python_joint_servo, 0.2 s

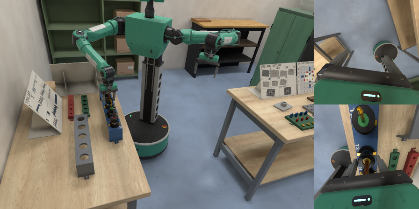R joints 86 16 -106 82 -91 73 -161, 621 -26 155, -1 0 -100, 73 -68 -1, 56. L joints 9 99 3 108 103 -98 19, 437 548 424, 0 0 -100, 0 -100 0, 110. Torso joints 748. Base. Camera 1658 649 960, -79 -25 -56, -36 93 9
right.servo_j([1.499, 0.287, -1.843, 1.432, -1.596, 1.268, -2.807])
right.gripper.move(0.056)
left.servo_j([0.149, 1.734, 0.058, 1.888, 1.791, -1.714, 0.326])
left.gripper.move(0.110)
torso.move(0.748)
base.move(0.000, 0.000, 0.000)

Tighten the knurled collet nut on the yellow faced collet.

right.servo_j([1.499, 0.285, -1.843, 1.429, -1.595, 1.270, -2.808])
right.gripper.move(0.016)
